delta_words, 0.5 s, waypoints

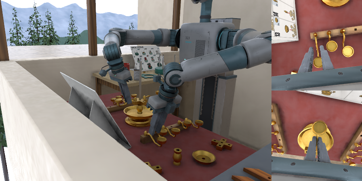R -33 334 1025, 28 94 18, -59 1 81, 6. L 82 384 796, -20 94 27, 81 0 59, 22. Base. Camera 463, 0 26 96, 100 -1 0

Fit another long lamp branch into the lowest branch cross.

R down 1 tipaway 0 open 16 L left 5 down 22 away 7 cw 1 B500500500
